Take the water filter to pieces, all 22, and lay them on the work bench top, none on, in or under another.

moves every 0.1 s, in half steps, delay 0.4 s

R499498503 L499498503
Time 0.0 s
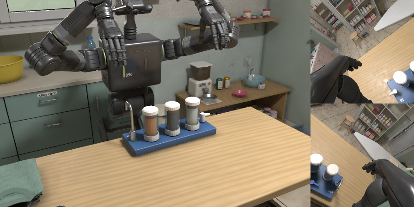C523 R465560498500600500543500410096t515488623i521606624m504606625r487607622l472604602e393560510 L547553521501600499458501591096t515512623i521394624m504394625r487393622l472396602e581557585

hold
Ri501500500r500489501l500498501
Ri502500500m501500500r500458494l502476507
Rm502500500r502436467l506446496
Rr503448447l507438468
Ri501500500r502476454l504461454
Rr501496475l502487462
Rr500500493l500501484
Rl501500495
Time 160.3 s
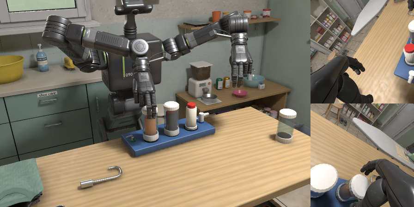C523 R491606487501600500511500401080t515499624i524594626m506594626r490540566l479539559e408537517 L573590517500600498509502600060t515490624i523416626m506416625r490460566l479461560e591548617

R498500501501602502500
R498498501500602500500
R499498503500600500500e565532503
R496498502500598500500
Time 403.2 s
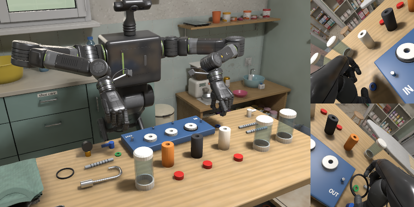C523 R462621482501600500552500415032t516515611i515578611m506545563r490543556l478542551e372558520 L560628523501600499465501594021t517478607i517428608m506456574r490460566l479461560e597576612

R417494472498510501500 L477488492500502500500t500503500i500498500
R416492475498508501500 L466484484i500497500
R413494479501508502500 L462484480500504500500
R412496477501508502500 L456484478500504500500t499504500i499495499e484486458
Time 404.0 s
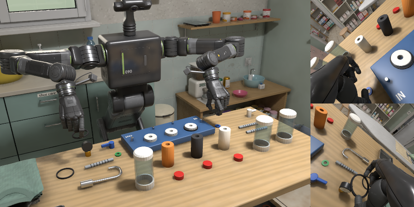C523 R427620471501600500542500409032t515515611i515578611m506545563r490543556l478542551e351569537 L554625520501600499467501594025t517481607i517426608m506456574r490460566l479461560e595575607

R492572498 L457496480498506501500t499504504i499497504
R502564504 L457498480500506500500t499505506i499495507
R505550504 L456500478i500497504e477494458
R504534503 L456506478500504500500
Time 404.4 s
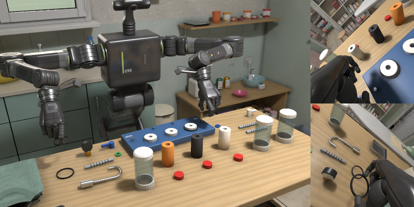C523 R413625466500600500537500407032t515515611i515578611m506545563r490543556l478542551e346573543 L544624515502600499470501595032t516485609i516420610m506456574r490460566l479461560e592574598

R501524502 L460514481t500501502
R499514503 L475524488498504501500
R500510504 L489534497
R502506504 L501530502
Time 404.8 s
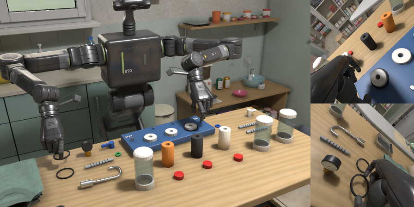C523 R412638466500600500537500407032t515515611i515578611m506545563r490543556l478542551e347575542 L535623511502600499473501596040t515491615i515415617m506456574r490460566l479461560e587574590

R502504504 L504520503
hold
L501502502
hold
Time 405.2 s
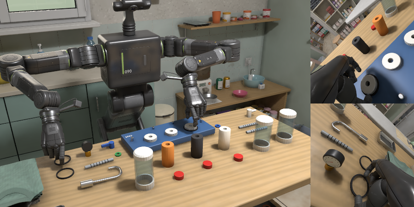C523 R412643466500600500537500407032t515515611i515578611m506545563r490543556l478542551e347576542 L529628507501600499475502597041t515491617i515415618m506456574r490460566l479461560e584576585

R501500502
hold
hold
hold
L504498503
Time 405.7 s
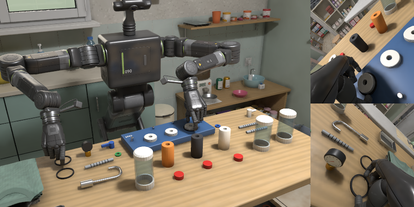C523 R412643466500600500537500407032t515514611i515578611m506545563r490543556l478542551e347576541 L530631507501600498475502597041t515491617i515415618m506456574r490460566l479461560e584578585

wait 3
R499498503t500503499i500497499 L497500504
R498496501t500501500i500499500 L496502505t500498497i500502497
R498494501t500499501i500500501 Lt500496499i500504500r500500499l500500499
R501490502t500499502i500501503 L498502501t500499497i500502497r501500500l500499500
R502486504t500497504i500503504 L498504501l500499500
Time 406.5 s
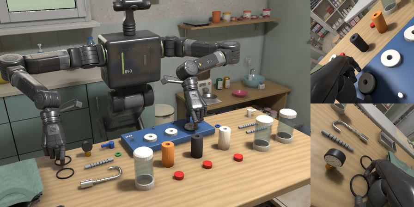C523 R412643466500600500537500407032t515514611i515578611m506545563r490543556l478542551e347576541 L530631508501600498475502597041t515491617i515415618m506456574r490460566l479461560e584578585

R502482504t500497504i500504505m500499504r500500503l501498502 L499508503i500499498r500500501l500500501
R501474502t500497503i500504503m500498507r500499504l500499502 L502506504
R501464502i500503502m500499509r500497505l501498506 L502506504t500498497i500501497
R501448502t500498501r500498506l500500504 L501504502t500496500i500503500r500500499l500500499
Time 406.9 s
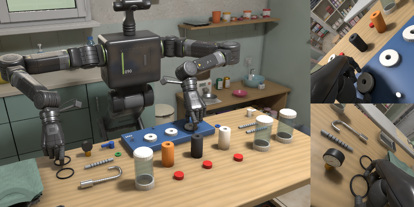C523 R412643466500600500537500407033t515514611i515579612m506545563r490543556l478542551e347576542 L529632508501600498475502597037t515489615i515418617m506456574r490460566l479461559e584578585

R501434502m500501504r500500504l500499503 L501504502t500498498i500501498r500500499
R502422504i500501500m500500502r500501503l500500502 L500502504
R503414505m500500502r500500502 L500502504t500499496i500501496
R507414512l500500502 L502502504t501496495i501504495
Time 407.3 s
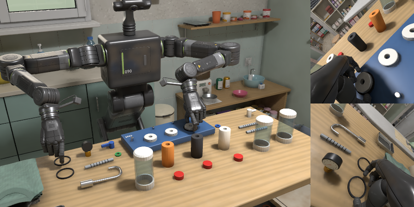C523 R412638466500600500537500407038t515510615i515583617m506543569r490541560l478540554e346576542 L529634508501600498475502597038t515489613i515417614m506456574r490460566l479461560e584579585

R513418520t500498503i500503504 L501502502i501505496r500500501
R523424531502496499500t500495507i500503507r500500501 Lt501497497i501505497l500500501
R528428539500494500500t500497506i500502503 L501500502t499498500i500503500r500499500l501500500
R530432543500494500500t497495505i500504504l501499501 Lt499496500i500506500m500500497r500500497l500500498
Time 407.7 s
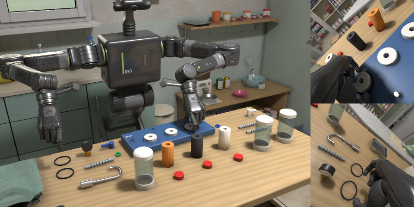C523 R412624466500600499537499407040t515509616i515585617m506543574r490541564l478540558e346575543 L529635508501600498475502597035t515487611i515419612m506456574r490460566l479461559e584580585

R530436543500494500500t501499502i500502502 L502498504t499495500i501507500l501500497
R529442537t502495502i500507503 L502498504t500494499i501507499m500500497r500500497
R524450532501496502500t504498501i500501501 L502498504m500500497r500500497l501500497e499490498
R519460526501496502500t500493500i500506500 Lm500500497r500500497
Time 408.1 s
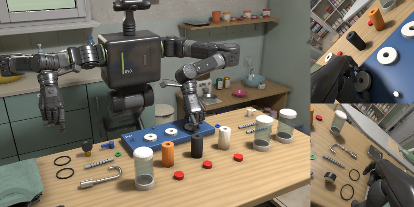C523 R416609471501600500539499408046t515505622i515588623m506543574r490540566l478540559e346573543 L529635508501600498475502597032t516485608i515420609m506456574r490460566l479461560e584580585

R513470520t499490499i500509499
R507484512t498488498i500512498 Lm500500497r500500497l500500498
hold
Rt500496499 Lm500500497r500499497l500500498
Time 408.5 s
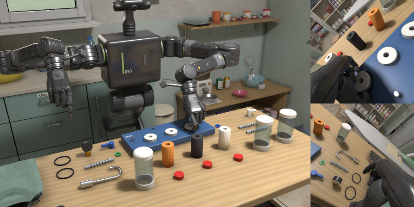C523 R421597478500600500542500409053t516501625i515594626m506543574r490541566l479539560e347570542 L529635508501600498475502597032t515485608i516420609m506456570r490460563l479461556e584579585

hold
Lm500500497l500499498
hold
Lm500499498r499499499
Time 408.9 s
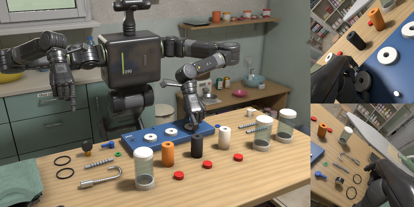C523 R423594481500600500543500410070t515489623i515605624m506543574r490540566l479539560e348569541 L529635508501600498475502597032t515485608i516420609m506456567r490460559l479461554e584579585

hold
R502496504 Ll500499500
R505496504 Lr500499499
Re499492503
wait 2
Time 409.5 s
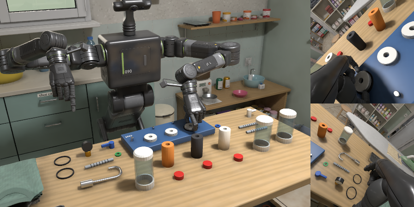C523 R423594481500600500543500410071t515488623i515605624m506543574r490541566l479539560e348569541 L529635508501600498475502597033t515485608i516420609m506455563r490459557l479460551e584579585

L501498502
hold
hold
hold
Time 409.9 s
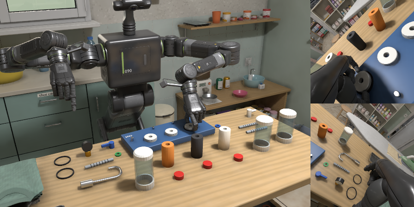C523 R423593481500600500543500410071t515488623i515605624m506543574r490541566l479539560e348568541 L529635508501600498475502597033t515485608i516420609m506455563r490458556l478459551e584578585

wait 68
L502496504
L500496504
L499496503
L499496503
L499494503
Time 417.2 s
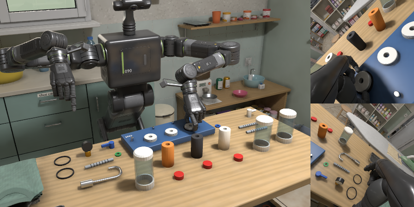C523 R423593481500600500543500410071t515488623i515605624m506543574r490540566l479539560e348568541 L529635508501600498475502597033t515485608i516420609m506455563r490458556l478459551e584578585

L502490504
L502490504
hold
L499496503
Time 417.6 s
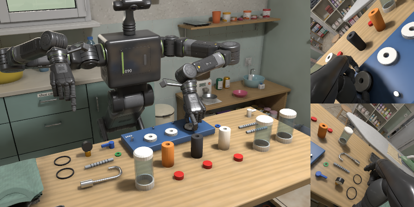C523 R423593481500600500543500410071t515488623i515605624m506543574r490541566l479539560e348568541 L529634508501600498475502597033t515485608i516420609m506455563r490458556l478459551e584578585

hold
hold
hold
hold
